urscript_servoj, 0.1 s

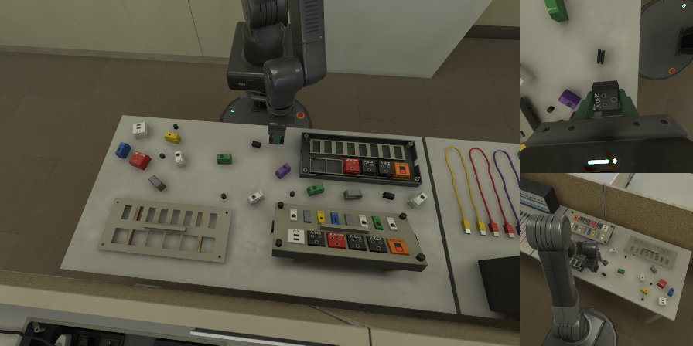R joints -22 34 112 0 34 113, 418 74 795, 0 0 -100, -100 2 0, 44. Torso joints 380. Base. Camera 843 76 1430, -41 -6 -91, -10 99 -2
servoj([-0.3844, 0.5933, 1.9555, -0.0018, 0.5898, 1.9750])
rq_move(154)
set_torso([0.380])
set_base([0.000, 0.000, 0.0000])

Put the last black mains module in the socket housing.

servoj([-0.4083, 0.5746, 1.9286, -0.0014, 0.6362, 1.7909])
rq_move(181)
